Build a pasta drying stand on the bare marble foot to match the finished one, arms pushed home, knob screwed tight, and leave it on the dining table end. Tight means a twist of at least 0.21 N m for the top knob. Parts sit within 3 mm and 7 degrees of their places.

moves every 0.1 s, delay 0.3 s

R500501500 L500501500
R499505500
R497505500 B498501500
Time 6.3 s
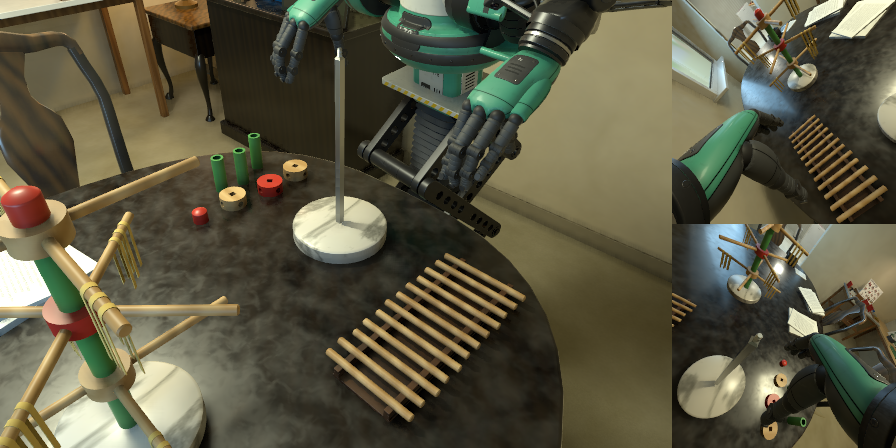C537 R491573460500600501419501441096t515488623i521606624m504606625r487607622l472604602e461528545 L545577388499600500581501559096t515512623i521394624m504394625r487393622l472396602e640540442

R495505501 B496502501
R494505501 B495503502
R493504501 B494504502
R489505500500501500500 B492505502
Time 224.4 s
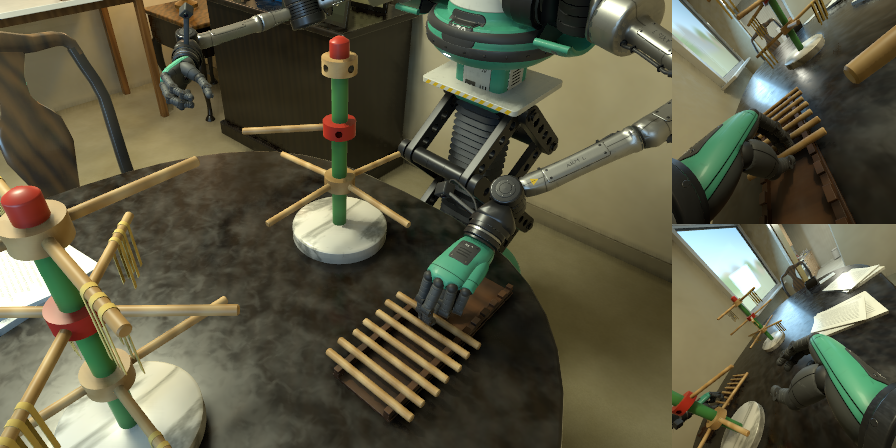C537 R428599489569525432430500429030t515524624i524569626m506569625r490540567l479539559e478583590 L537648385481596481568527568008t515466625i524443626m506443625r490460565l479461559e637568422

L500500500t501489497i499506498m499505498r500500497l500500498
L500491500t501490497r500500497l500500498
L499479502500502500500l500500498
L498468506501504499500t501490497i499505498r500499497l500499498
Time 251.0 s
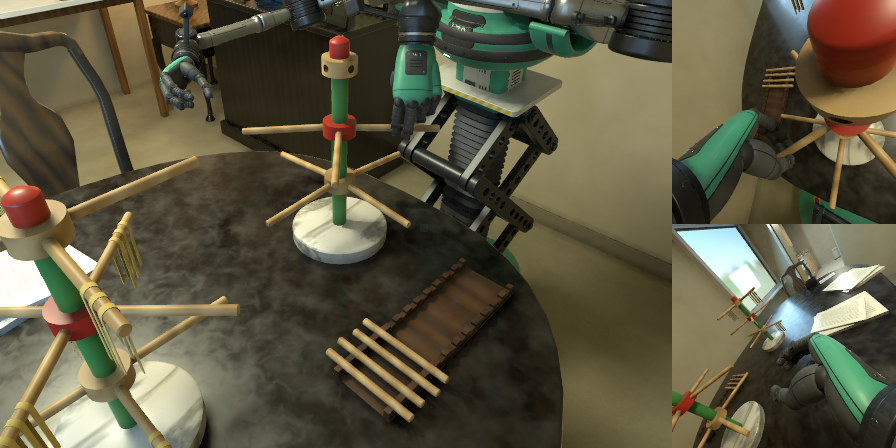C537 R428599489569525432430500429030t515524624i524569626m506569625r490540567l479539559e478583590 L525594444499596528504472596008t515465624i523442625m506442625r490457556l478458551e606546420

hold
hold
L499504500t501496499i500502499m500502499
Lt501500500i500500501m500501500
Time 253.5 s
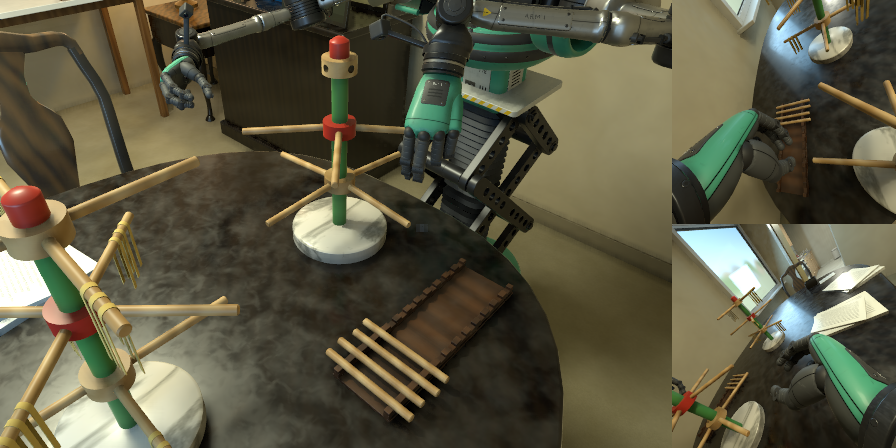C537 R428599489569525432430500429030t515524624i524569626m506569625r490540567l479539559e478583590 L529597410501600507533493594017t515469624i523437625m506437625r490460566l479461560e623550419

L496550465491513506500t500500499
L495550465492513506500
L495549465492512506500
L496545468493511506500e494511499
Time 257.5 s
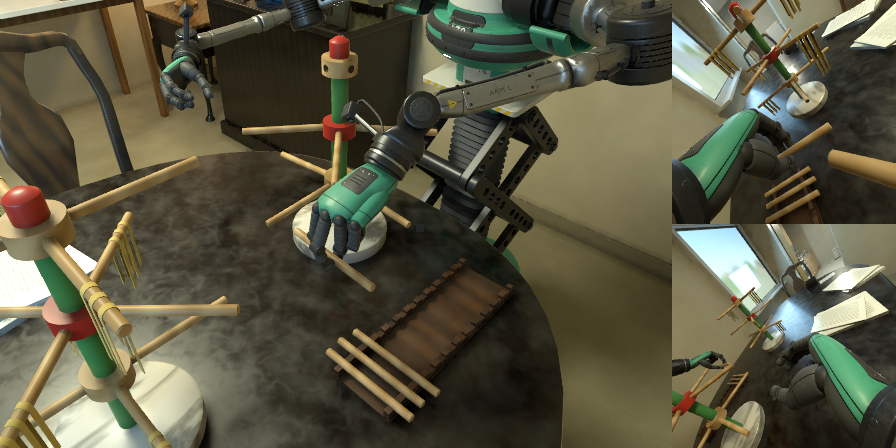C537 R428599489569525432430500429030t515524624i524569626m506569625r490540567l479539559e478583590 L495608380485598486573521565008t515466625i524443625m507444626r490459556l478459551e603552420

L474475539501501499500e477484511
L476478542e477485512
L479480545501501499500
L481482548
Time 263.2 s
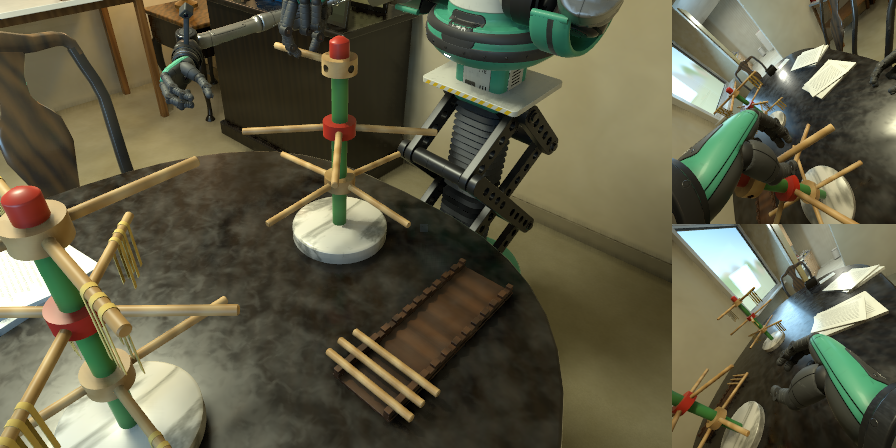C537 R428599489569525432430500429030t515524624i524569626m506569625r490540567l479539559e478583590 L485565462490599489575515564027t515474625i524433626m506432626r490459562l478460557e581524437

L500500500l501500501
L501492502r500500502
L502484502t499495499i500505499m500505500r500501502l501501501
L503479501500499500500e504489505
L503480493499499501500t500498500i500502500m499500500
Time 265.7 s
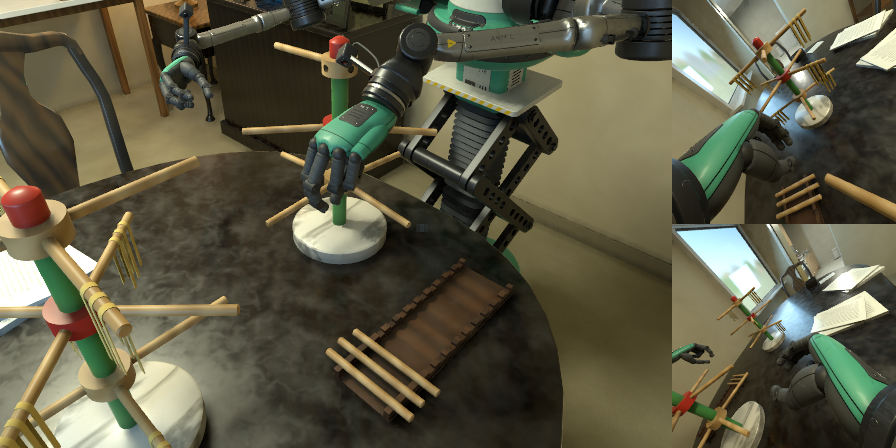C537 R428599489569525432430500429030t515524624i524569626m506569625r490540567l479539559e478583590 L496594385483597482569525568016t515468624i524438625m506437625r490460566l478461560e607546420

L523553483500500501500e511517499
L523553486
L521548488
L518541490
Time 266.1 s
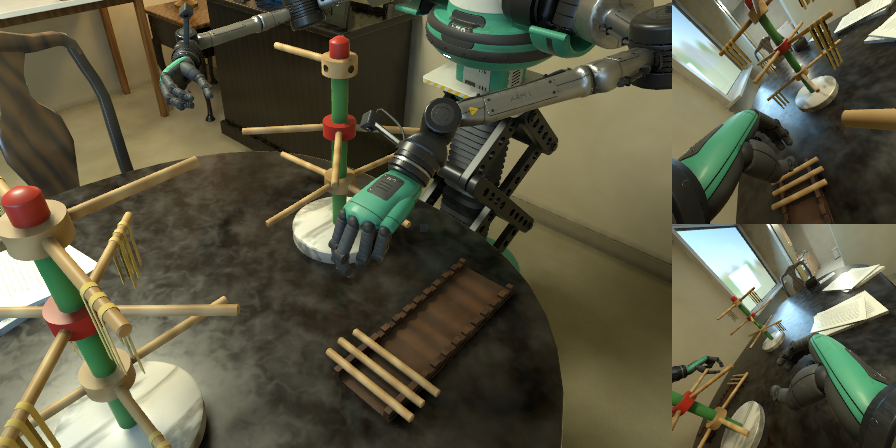C537 R428599489569525432430500429030t515524624i524569626m506569625r490540567l479539559e478583590 L505614376482597481568526569016t515468624i524438625m506437625r490460566l478461560e613554419

L514533493
L510525495
L508521496
L506517497
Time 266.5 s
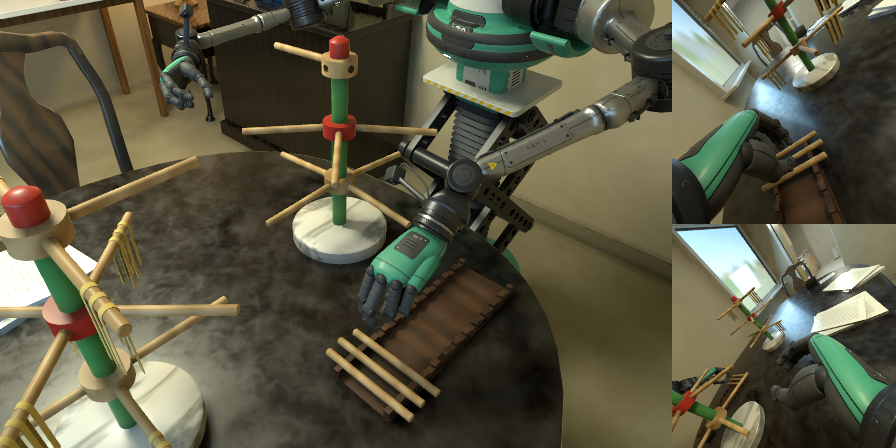C537 R428599489569525432430500429030t515524624i524569626m506569625r490540567l479539559e478583590 L514633370482597481568526568016t515468624i524438625m506437625r490460566l478461560e616562419

hold
hold
hold
hold
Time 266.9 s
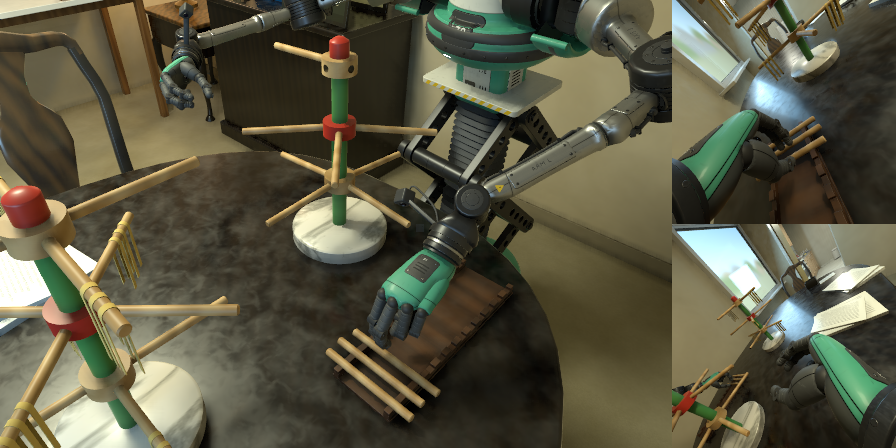C537 R428599489569525432430500429030t515524624i524569626m506569625r490540567l479539559e478583590 L518641368482597481568526568016t515468624i524438625m506437625r490460566l478461560e617565419

L500511499
L499519498
L497522497499500500500e490507501
L496519497t500499500i500502500m500502500
L497513497t500497500i500504500m500504500
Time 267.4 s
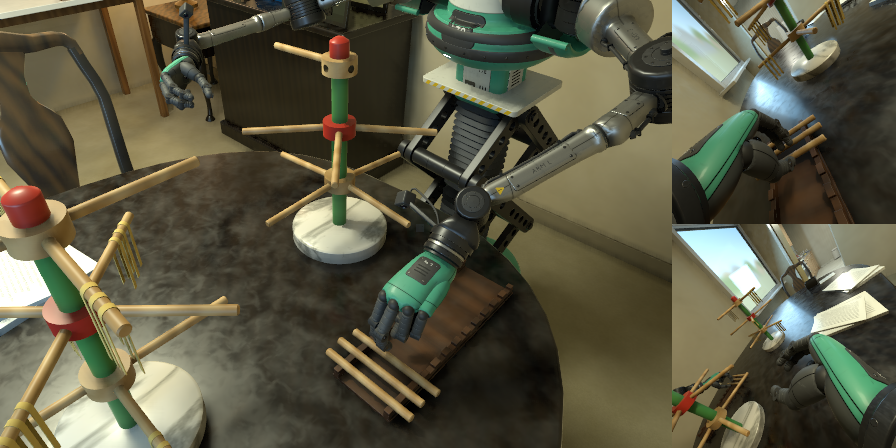C537 R428599489569525432430500429030t515524624i524569626m506569625r490540567l479539559e478583590 L518642368482597481568526569016t515468624i524438625m506437625r490460566l478461560e617566419

L498508498m500504500
Lt500497500i500504500m500504500
Lt500501500i500505500m500504500
L500505500t500499500i499500500m500501500
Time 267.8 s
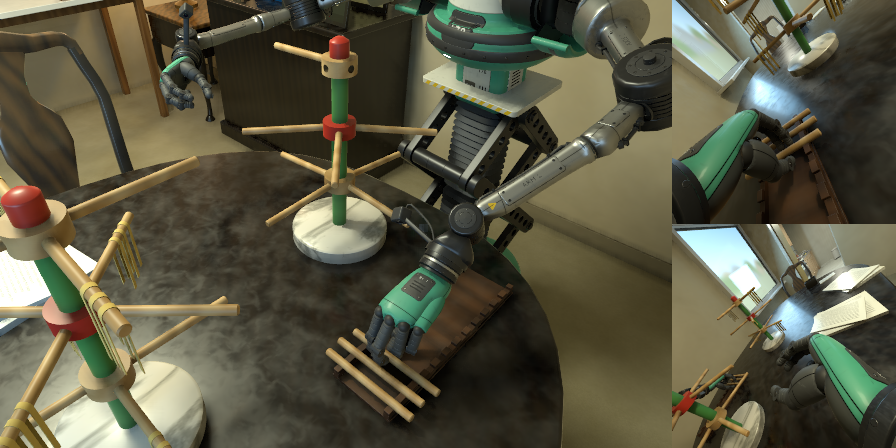C537 R428599489569525432430500429030t515524624i524569626m506569625r490540567l479539559e478583590 L517648367482596481568527568013t515467624i524439625m506439625r490460566l478461560e613568419

Lt500494499i499502499m500502499r500500499l501500499
Lt501489497i499503498m500503498r500500497l501500497
Lt501489496i499504498
L500503500t501489497i499506499m500505498r500500497l501500497
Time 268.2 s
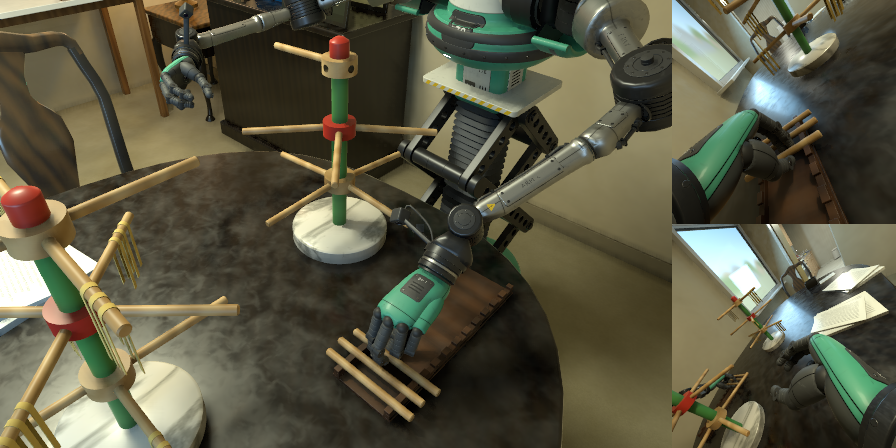C537 R428599489569525432430500429030t515524624i524569626m506569625r490540567l479539559e478583590 L516648366482596480568527568010t515467624i524442626m506442626r490460566l478461560e612569419

L500495500t501491498r500500497l501499497
L499486501500501501500t500492498i499506498
L495475504500504501500r500500497l500500498
L490467508500507500500m499505498l500500498
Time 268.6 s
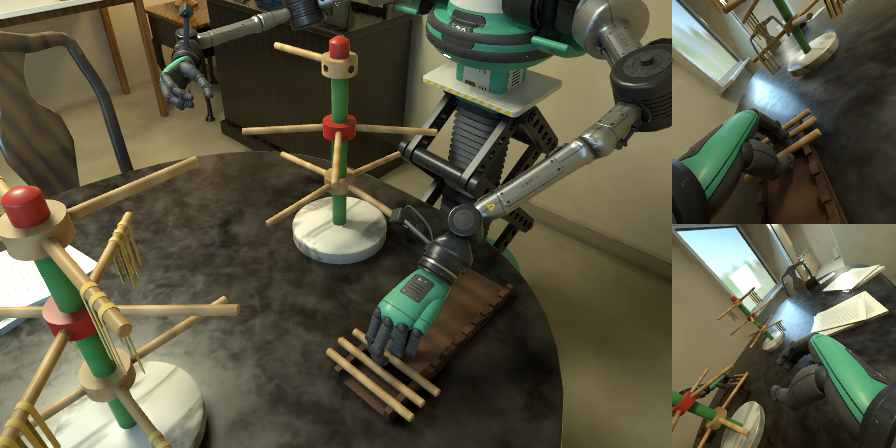C537 R428599489569525432430500429030t515524624i524569626m506569625r490540567l479539559e478583590 L516648366482596480568527568008t515464624i523441625m507441625r490460563l479461557e612569419

L483462512500511501500i500504499r500499497l500500498e502474499
L478462517499514501500t501492498l500499498e498472500
L474463521499516501500
L474465523500517501500r499499499l500499499e493479501
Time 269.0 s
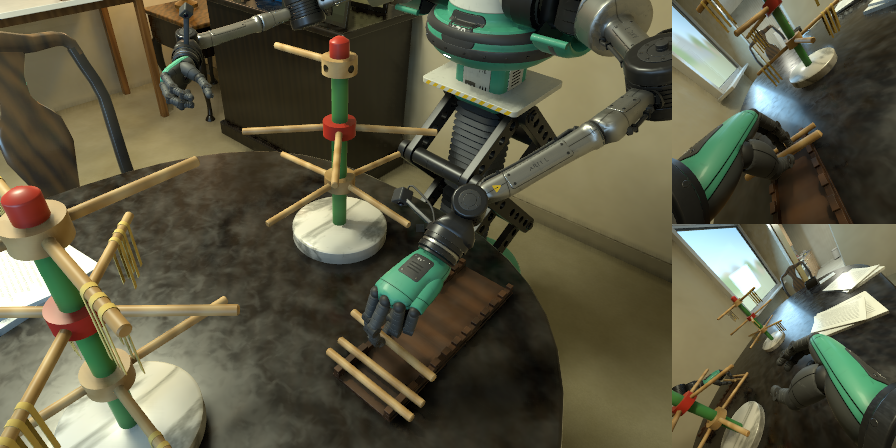C537 R428599489569525432430500429030t515524624i524569626m506569625r490540567l479539559e478583590 L514636368480596481571527565008t515465624i523442625m507442625r490460559l479460554e615563419

L475468524500518501500e493485501
L477470524499518501500e493488501
L480473523499519502500m500504498r500499499l500499499e496493501
L482475523500519502500
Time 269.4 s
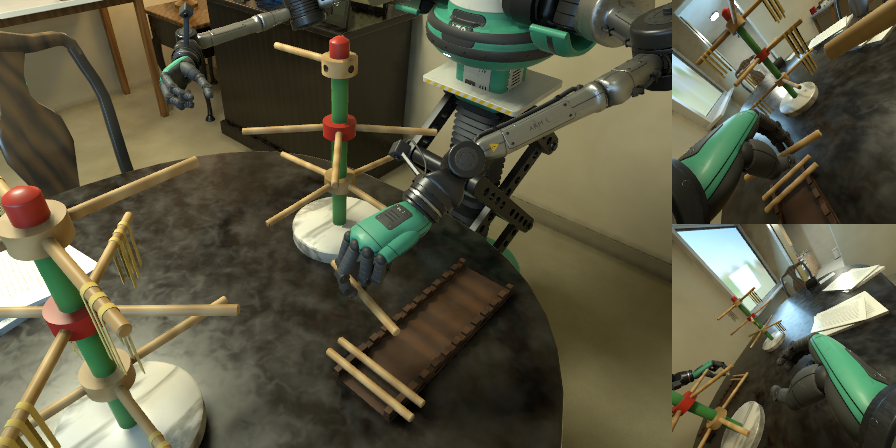C537 R428599489569525432430500429030t515524624i524569626m506569625r490540567l479539559e478583590 L504619376475596485583529547008t515465624i524442626m506442625r490459557l479459552e613553419

L484477524500519502500
L486479524500519502500
L488480523500519502500
L488481522500519502500
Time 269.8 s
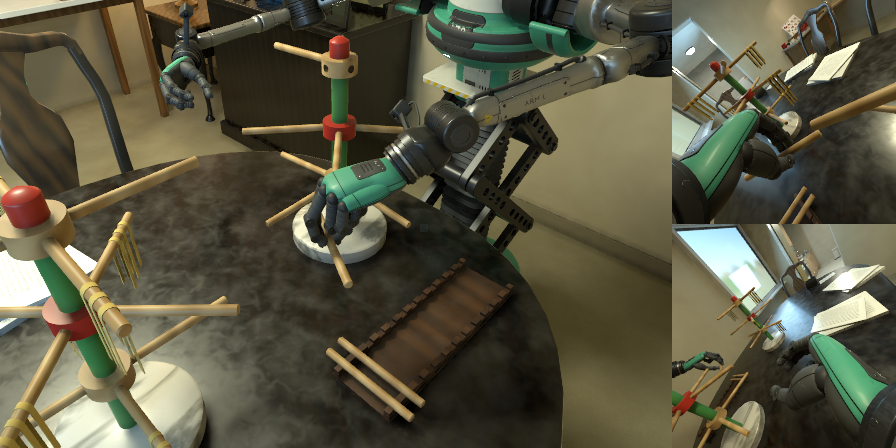C537 R428599489569525432430500429030t515524624i524569626m506569625r490540567l479539559e478583590 L495605386470595491592532523008t515465624i524442626m506442625r490458556l478458551e611550419

L490482522500519502500
L491483522501519502500
L492483522501519502500
L493483523501519502500
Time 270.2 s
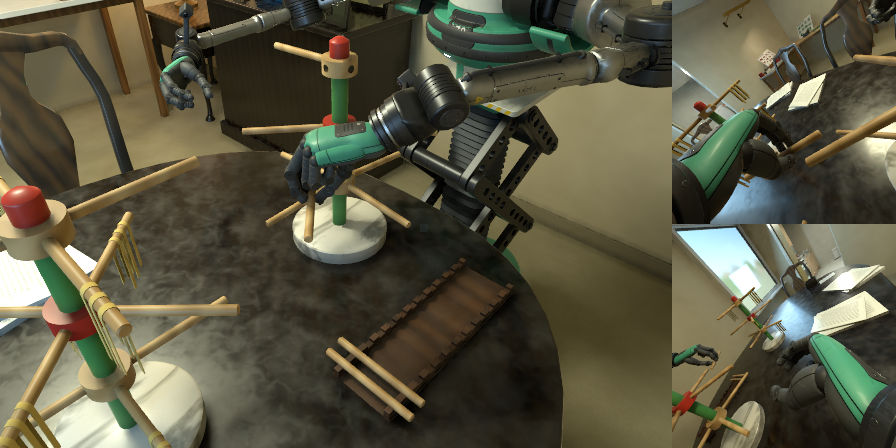C537 R428599489569525432430500429030t515524624i524569626m506569625r490540567l479539559e478583590 L489594397466594500594534497008t515465624i524442626m506442625r490458556l478458551e608554419

L493484523500518501500e481496504
L493484523500518501500e479494505
L494482523501519502500e477495506
L494483523502519502500
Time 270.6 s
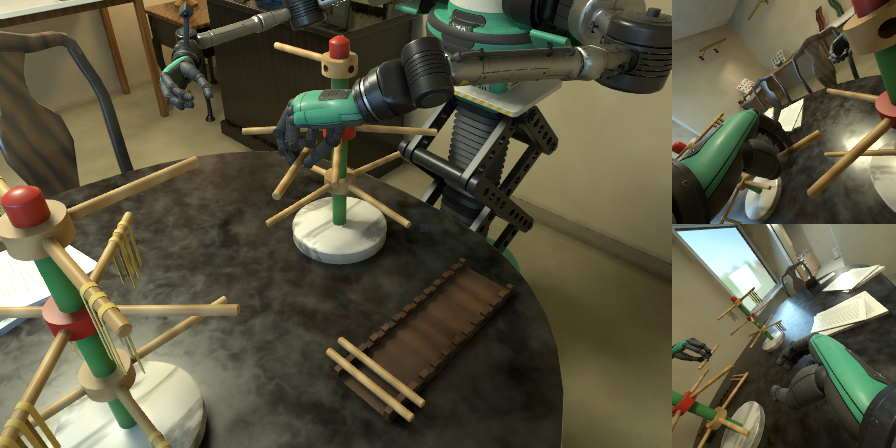C537 R428599489569525432430500429030t515524624i524569626m506569625r490540567l479539559e478583590 L485585407465593510589537472008t515465624i524442626m506442625r490458556l478458551e602556420

L494483524501518501500
L494485524501518501500
L495486521501516501500
L496489518501513501500
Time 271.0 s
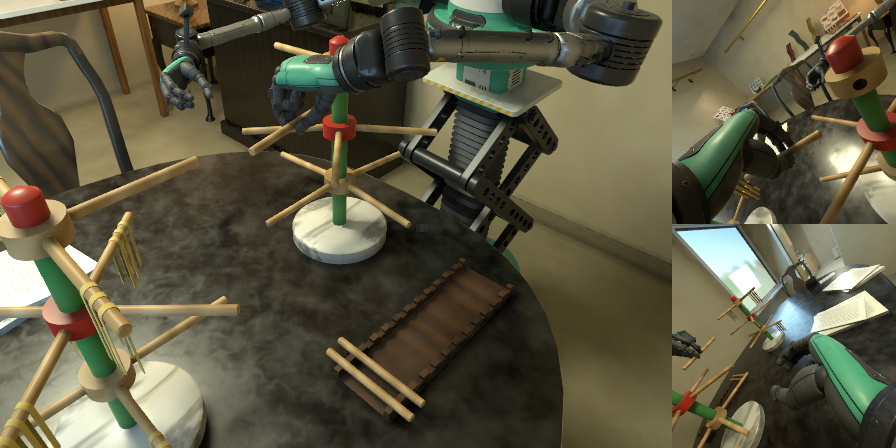C537 R428599489569525432430500429030t515524624i524569626m506569625r490540567l479539559e478583590 L483576417467592520577539450008t515465624i524442626m506442625r490458556l478458551e593553422

L497492514501510500500
L498496510501508500500
L499500505
hold
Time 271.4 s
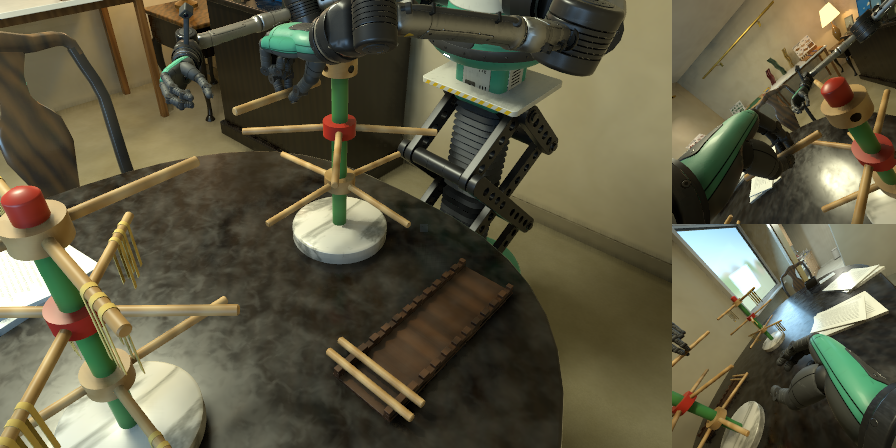C537 R428599489569525432430500429030t515524624i524569626m506569625r490540567l479539559e478583590 L481568426471591529563541434008t515465624i524442626m506442625r490458556l478458551e582551427

hold
hold
hold
L499505500
L499505499
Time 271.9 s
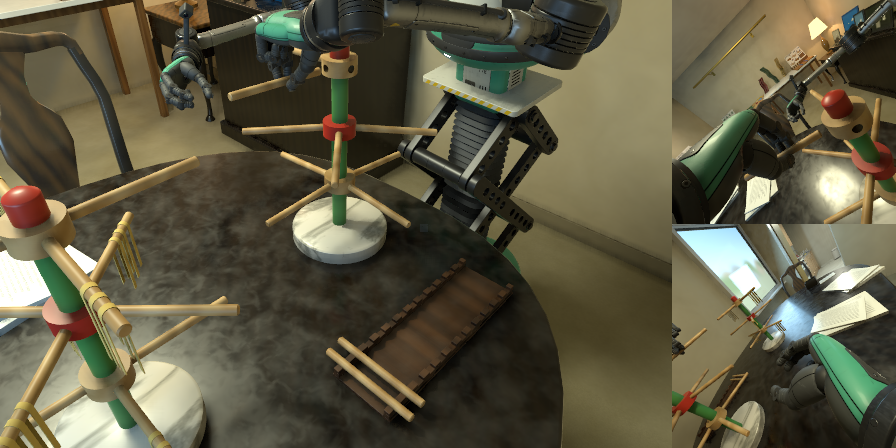C537 R428599489569525432430500429030t515524624i524569626m506569625r490540567l479539559e478583590 L480566429473591532558542430008t515465624i524442626m506442625r490458556l478458551e578550429

hold
hold
Lt502492497r500499500
hold
L502504501
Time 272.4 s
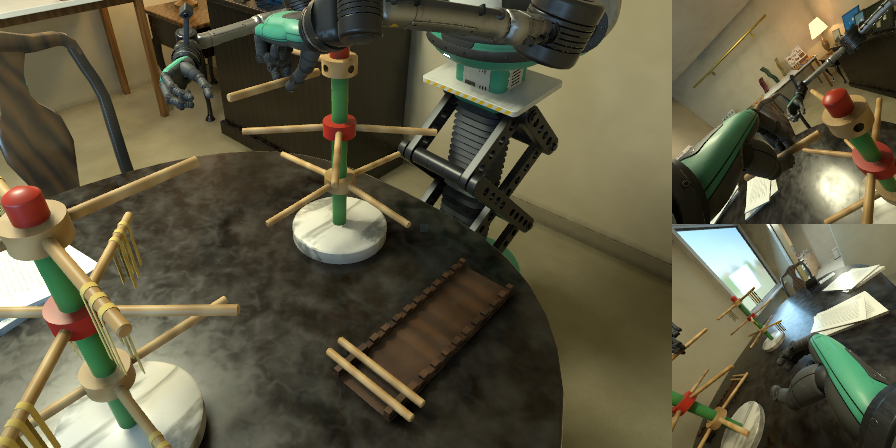C537 R428599489569525432430500429030t515524624i524569626m506569625r490540567l479539559e478583590 L480566429473591532558542430008t515465624i524442626m506442625r490458556l478458551e577550430

L504504503499500500500
L506504504
L506503504
L504503503
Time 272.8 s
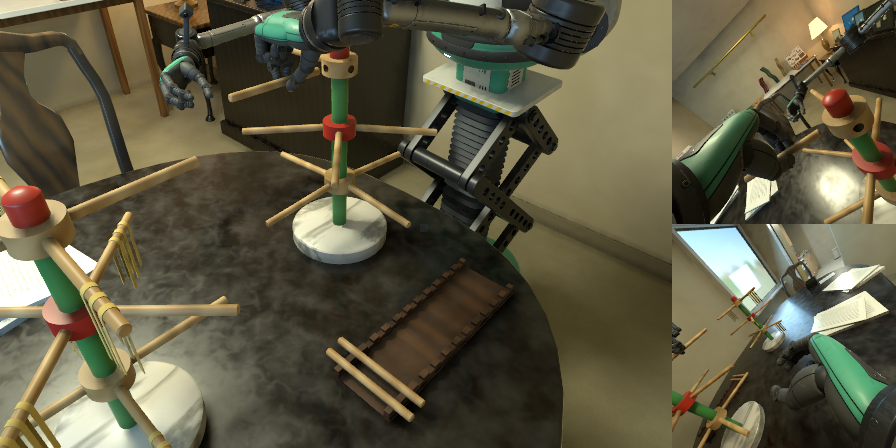C537 R428599489569525432430500429030t515524624i524569626m506569625r490540567l479539559e478583590 L480566429473591532558541430008t516465624i524442626m506442625r490457556l478458551e578550430

L503504503
L504505503
L504505503
L503504502
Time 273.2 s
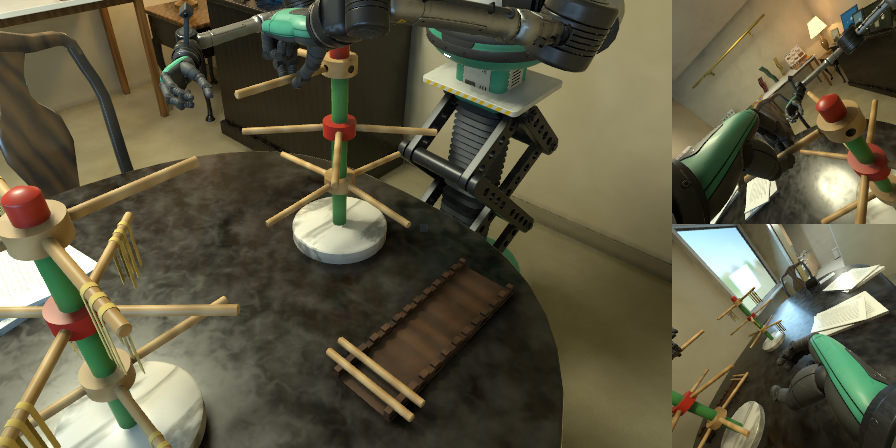C537 R428599489569525432430500429030t515524624i524569626m506569625r490540567l479539559e478583590 L482565430473591531558541429008t516465624i524442626m506442625r490457556l478458551e581550427

hold
hold
hold
hold
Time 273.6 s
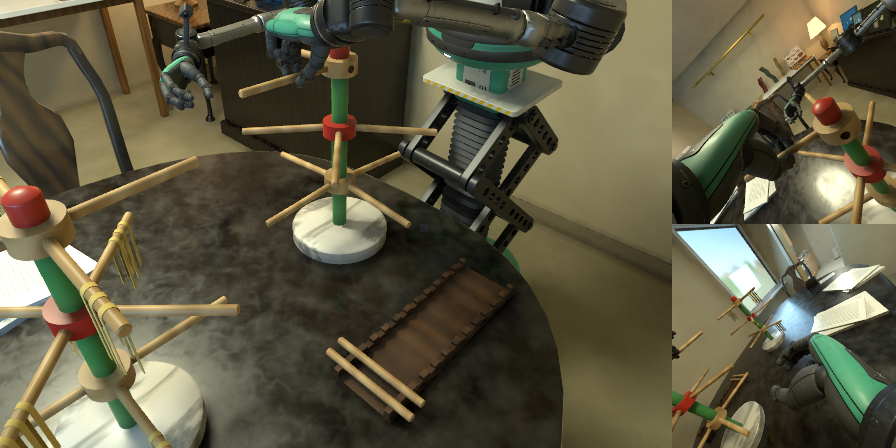C537 R428599489569525432430500429030t515524624i524569626m506569625r490540567l479539559e478583590 L483566431473591531558541429008t516465624i524442626m506442625r490457556l478458551e583551426

L503505502500499500500
L506505504
L507505505501499500500
L505505504
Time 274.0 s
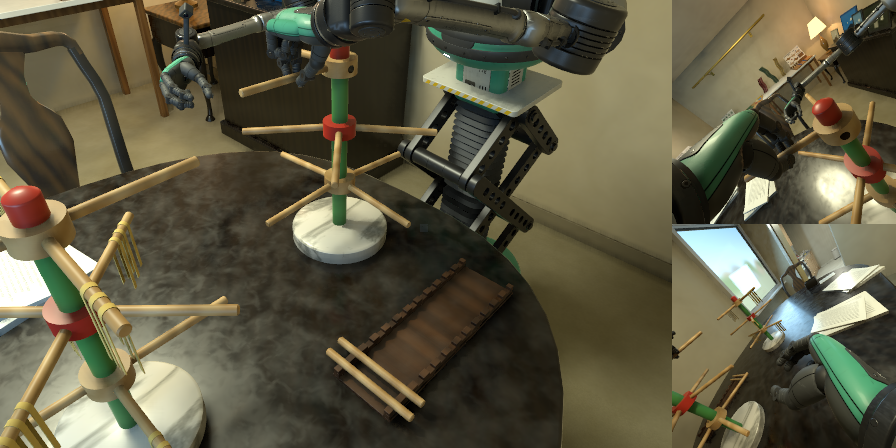C537 R428599489569525432430500429030t515524624i524569626m506569625r490540567l479539559e478583590 L483565431473591531558541429008t516465624i524442626m506442625r490457556l478458551e583551426

L504505503
L503504503
L502504502
hold
